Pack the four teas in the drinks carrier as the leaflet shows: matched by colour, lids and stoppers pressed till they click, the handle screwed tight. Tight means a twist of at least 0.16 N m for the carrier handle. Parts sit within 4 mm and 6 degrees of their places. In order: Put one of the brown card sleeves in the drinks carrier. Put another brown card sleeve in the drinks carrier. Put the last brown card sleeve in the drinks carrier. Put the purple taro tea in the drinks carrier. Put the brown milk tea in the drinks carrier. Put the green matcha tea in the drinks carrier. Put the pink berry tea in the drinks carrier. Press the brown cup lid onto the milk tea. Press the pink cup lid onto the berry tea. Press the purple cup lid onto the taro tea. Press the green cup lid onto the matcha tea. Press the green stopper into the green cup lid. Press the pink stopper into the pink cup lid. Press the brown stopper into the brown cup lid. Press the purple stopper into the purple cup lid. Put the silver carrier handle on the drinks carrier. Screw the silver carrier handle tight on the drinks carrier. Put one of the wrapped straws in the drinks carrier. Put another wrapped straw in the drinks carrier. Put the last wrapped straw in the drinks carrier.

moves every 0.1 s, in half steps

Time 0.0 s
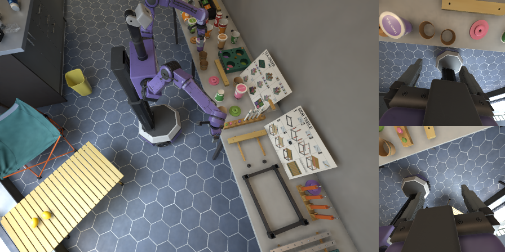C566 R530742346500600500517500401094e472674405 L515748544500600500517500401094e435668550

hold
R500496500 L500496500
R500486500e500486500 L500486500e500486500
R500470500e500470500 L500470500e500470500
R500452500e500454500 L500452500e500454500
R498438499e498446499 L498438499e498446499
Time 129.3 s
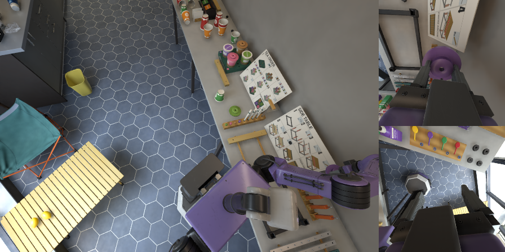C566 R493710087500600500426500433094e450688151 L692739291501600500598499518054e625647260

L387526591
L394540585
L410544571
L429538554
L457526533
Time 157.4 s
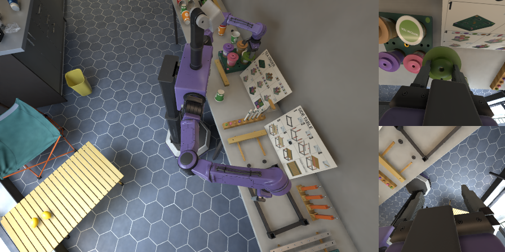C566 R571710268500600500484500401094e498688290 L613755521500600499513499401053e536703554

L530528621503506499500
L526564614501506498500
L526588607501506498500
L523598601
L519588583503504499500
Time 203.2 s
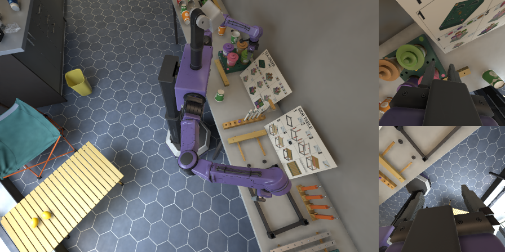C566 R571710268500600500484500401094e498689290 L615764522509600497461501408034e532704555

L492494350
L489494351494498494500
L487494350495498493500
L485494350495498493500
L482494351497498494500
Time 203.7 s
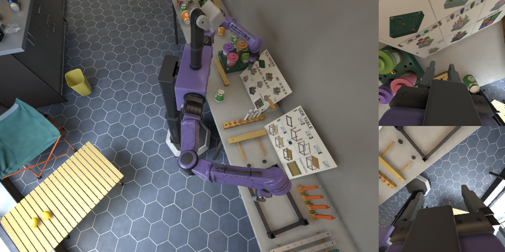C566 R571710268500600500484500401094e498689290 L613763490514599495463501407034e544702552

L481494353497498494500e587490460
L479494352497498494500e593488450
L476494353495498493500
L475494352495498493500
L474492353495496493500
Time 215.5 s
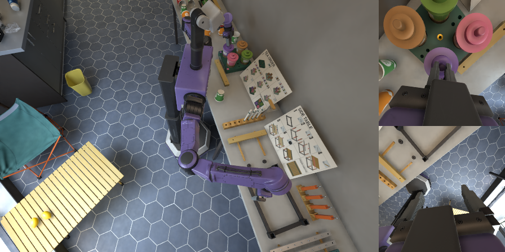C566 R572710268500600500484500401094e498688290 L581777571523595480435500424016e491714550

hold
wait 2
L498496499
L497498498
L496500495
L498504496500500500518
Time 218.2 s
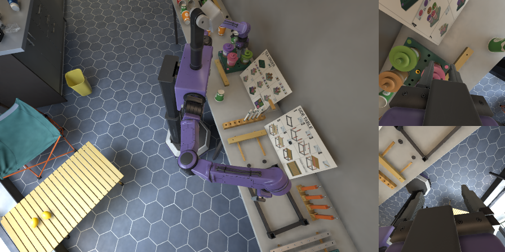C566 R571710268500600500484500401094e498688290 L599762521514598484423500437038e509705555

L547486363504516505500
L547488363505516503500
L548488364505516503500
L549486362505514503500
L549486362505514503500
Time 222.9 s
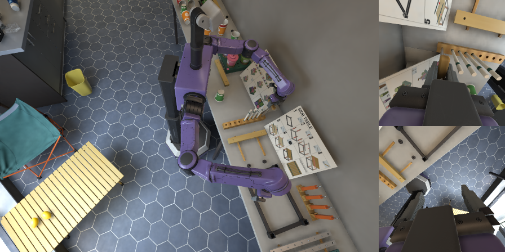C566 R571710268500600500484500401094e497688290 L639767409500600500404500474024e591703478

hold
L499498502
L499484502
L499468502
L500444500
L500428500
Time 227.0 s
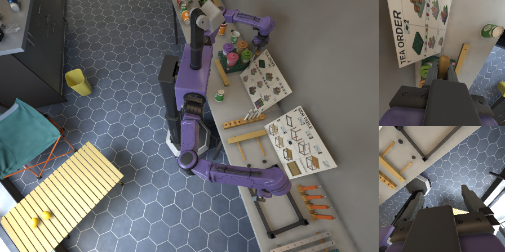C566 R571710268500600500484500401094e498688290 L614735506501600500403501474024e545698551

L462488646
L462488646
L462488646
L462490646
L461498644
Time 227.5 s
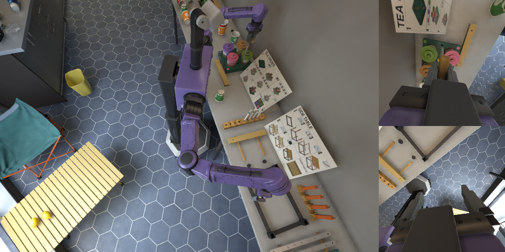C566 R571710268500600500484500401094e498688290 L607733534500600500403500475024e530704555

L465520632e443518506
L470548616e448520502
L475582592
L481602570
L486600548
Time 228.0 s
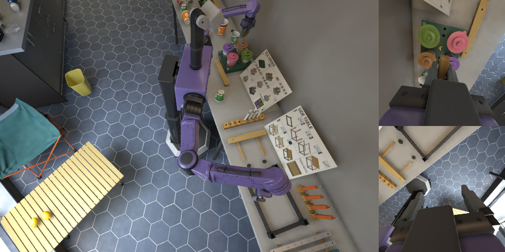C566 R571710268500600500484500401094e498688290 L601743556500600500403500474024e520708556

L493584533
L496554519
hold
L498510503
hold
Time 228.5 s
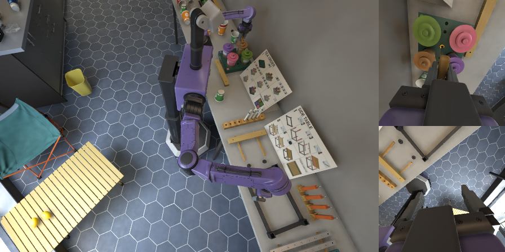C566 R571710268500600500484500401094e498688290 L601754560500600500403500475024e517711556

hold
hold
L500510500
L503520499
L503528499
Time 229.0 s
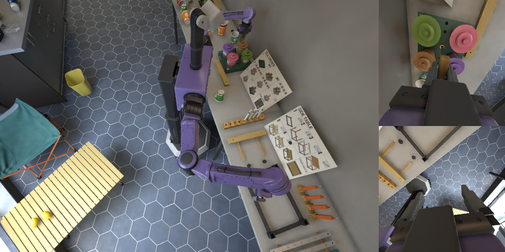C566 R571710268500600500484500401094e498688290 L601756560500600500403500475024e517711556

L503528499
L500526500
L500524500
L500518500
hold
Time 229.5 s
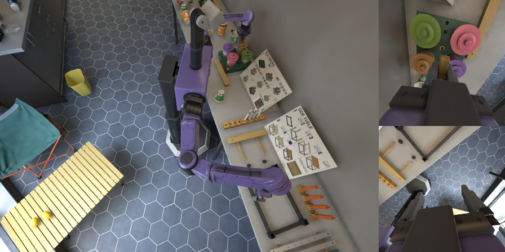C566 R571710268500600500484500401094e498688290 L601761560500600500403500475024e517711556

hold
hold
hold
L500506500500542500500
L500506500500584500500
L500506500500616500500
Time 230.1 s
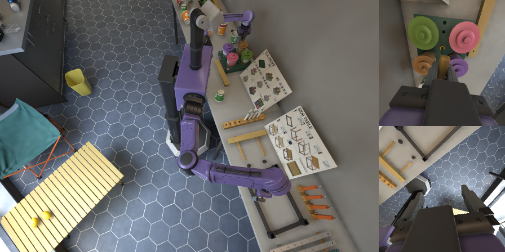C566 R571710268500600500484500401094e498688290 L601761560500600500400500491024e517712556

L500506500500630500500
L500506500500634500500
L500506500500636500500
L500506500500638500500
L501506498500638500500
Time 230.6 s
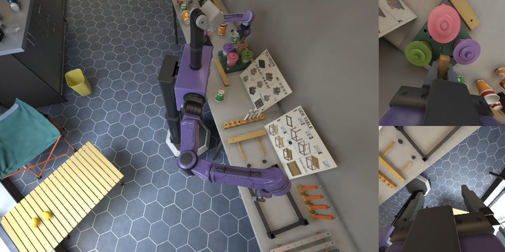C566 R571710268500600500484500401094e498688290 L601761560500600500431500572024e517713555

L501506498500638500500
L501506498500638500500
L501504498500638500500e502522497
L501504498501634498500
L501504498501610498500
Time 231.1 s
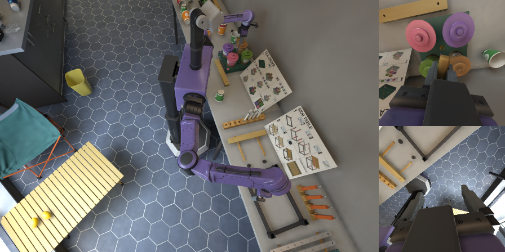C566 R571710268500600500484500401094e498688290 L601761560500600500517500599024e518716555

L501504498501584498500
L501504498500562500500
L500504500500552500500e505536491
L500504500500548500500e515576478
L501504498500546500500e523600467
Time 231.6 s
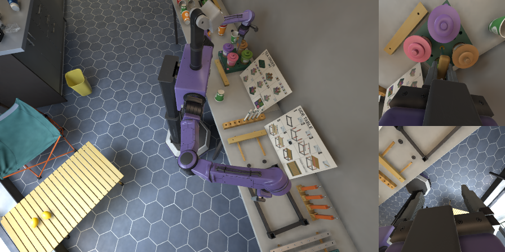C566 R571710268500600500484500401094e498688290 L601761560500600500560500580024e519722554

L502504497501534498500
hold
hold
hold
hold
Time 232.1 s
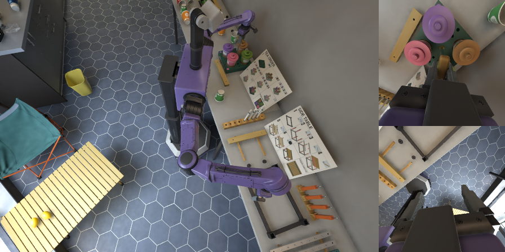C566 R571710268500600500484500401094e498688290 L601761560500600500571500571024e521731551

hold
L501506498500502500540
L501506498500502500540
L501504498500500500540
L500498500499500497530
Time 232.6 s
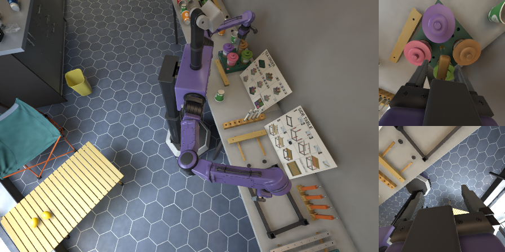C566 R571710268500600500484500401094e498688290 L601762560500600500571500570081e521731550

L500498500e502508497
Le502508497
L500500500500492500500
L500500500500454500500
L500500500500408500500e492478509
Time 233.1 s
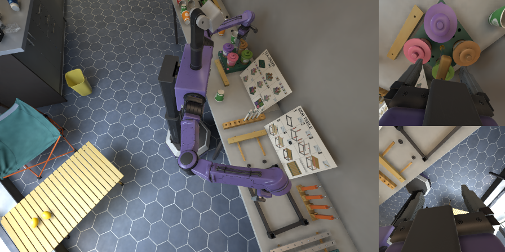C566 R571710268500600500484500401094e498688290 L601761560500600500562500579094e521732550

L500500500500374500500
L500500500499358502500
L500500500500352500500e491468511
L500500500500348500500
L500500500500348500500
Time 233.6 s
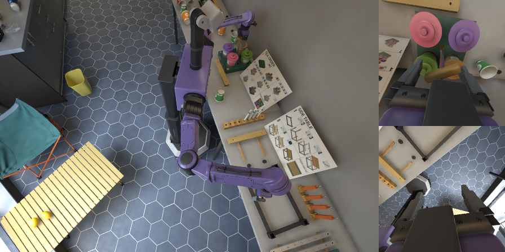C566 R571710268500600500484500401094e498688290 L601761560500600500470500595094e519725553

L500500500498348499500e493476508
L500498500498348499500
L500498500500348500500
L500500500500348500500
L500500500500348500500e500480504
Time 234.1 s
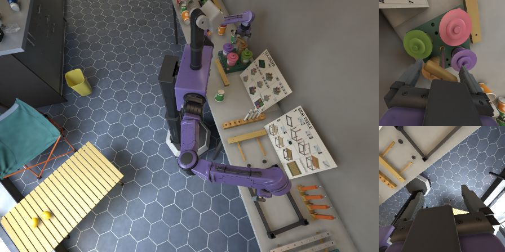C566 R571710268500600500484500401094e498688290 L601761560500600500402500522094e518720554

L500500500500346500500
L500500500498346499500
L500500500498348499500
L500500500498348499500
L500500500499348502500e501486503
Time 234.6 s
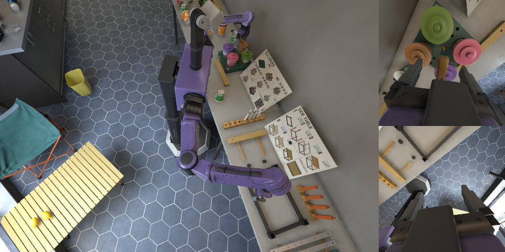C566 R571710268500600500484500401094e498688290 L601761560501600500433501426094e517716555

L500498500499348502500
L500500500499348502500
L500500500500348500500
L500500500500346500500
L500498500500346500500
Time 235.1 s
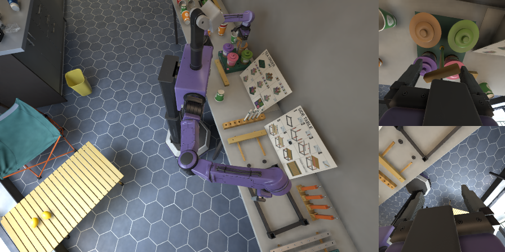C566 R571710268500600500484500401094e498688290 L601761560500600500531500405094e517713555

L500498500498348499500
L500500500498348499500
L500500500500348500500
L500500500500348500500
L500500500500348500500e500496500
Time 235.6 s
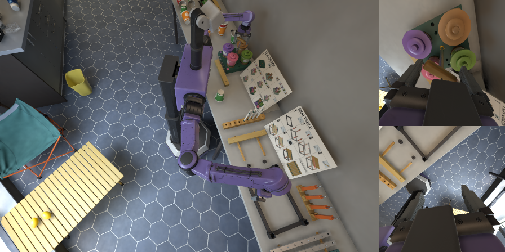C566 R571710268500600500484500401094e498688290 L601761560500600500598500479094e517710556

L500500500500350500500
L500500500500366500500
L500500500500382500500
L500500500500398500500
L500500500500424500500e499484502
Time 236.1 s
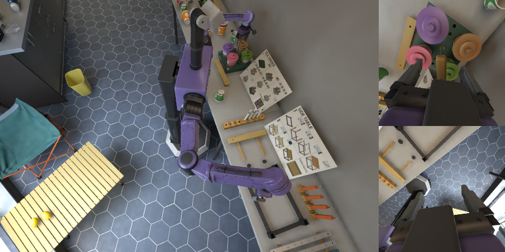C566 R571710268500600500484500401094e498688290 L601761560500600500580500560094e517709556

hold
L498500499500480500500
hold
hold
L500500500
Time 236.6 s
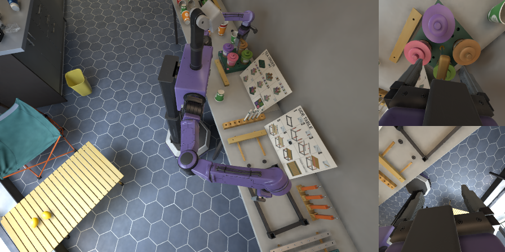C566 R571710268500600500484500401094e498688290 L601761560500600500571500570094e517707556

L500500500500500500466
hold
hold
hold
L502500501500500500460
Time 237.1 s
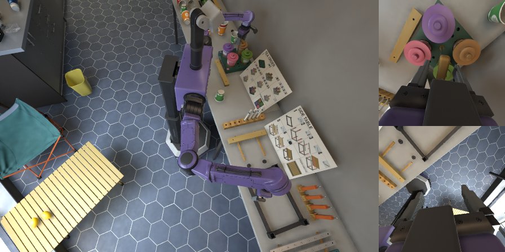C566 R571710268500600500484500401094e498688290 L601761560500600500571500570045e517707556

L502500501500500500460
L500500500500500500483
hold
hold
hold
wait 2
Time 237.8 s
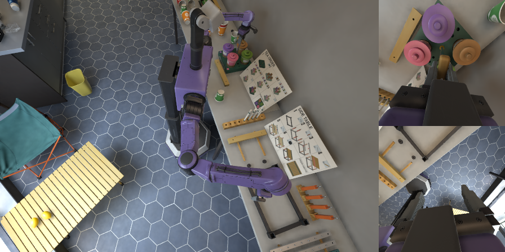C566 R571710268500600500484500401094e498688290 L601761560500600500571500570024e517707556

L500500500500502500500
L500500500500534500500
L500500500500578500500
L500500500500618500500
L500500500500640500500
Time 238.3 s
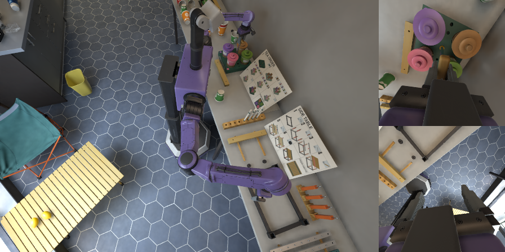C566 R571710268500600500484500401094e498688290 L601761560500600500594500535024e517708556

L500500500500648500500
L502500501500652500500
L502500501500652500500
L502500501500652500500
L502500501500652500500
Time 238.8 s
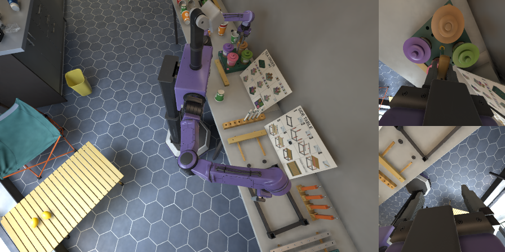C566 R571710268500600500484500401094e498688290 L601761560500600500578500438024e517709556

L502500501500652500500
L502500501500654500500
L502500501500654500500
L502500501500654500500
L502500501501652498500
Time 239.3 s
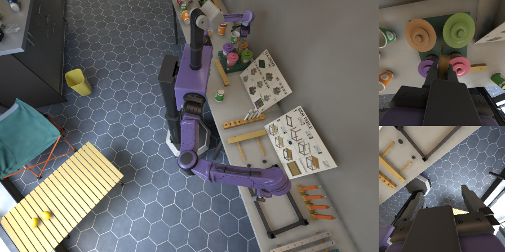C566 R571710268500600500484500401094e498688290 L601761560500600500485500401024e517711556

L503500499501652498500
L503500499501652498500
L503500499501654498500e504518498
L503500499501654498500
L501500498501654498500
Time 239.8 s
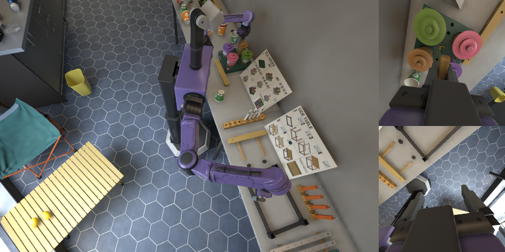C566 R571710268500600500484500401094e498688290 L601761561500600500411500454024e517714555

L501500498501652498500
L501500498501652498500
L501500498501652498500e500522496
L501500498501654498500
L501500498501654498500
